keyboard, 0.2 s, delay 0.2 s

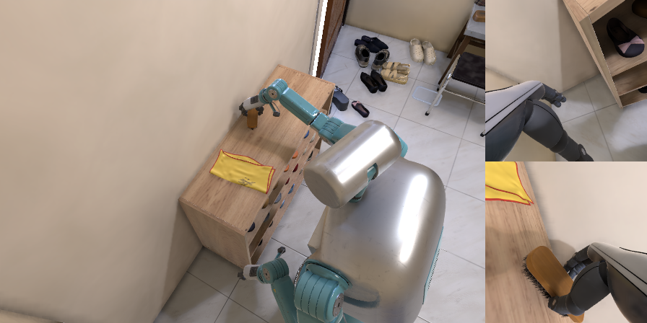R -37 1172 981, -1 96 26, -100 -2 6, 43, tips 15 16 124, 21 73 125, 4 74 125. L -29 1309 289, 20 98 -4, 96 -20 -19, 96, tips 15 12 123, 21 -106 124, 4 -106 125. Camera 1853, -6 85 53, 100 7 0

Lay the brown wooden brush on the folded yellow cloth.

R> a5 r1 s25 q6 x15
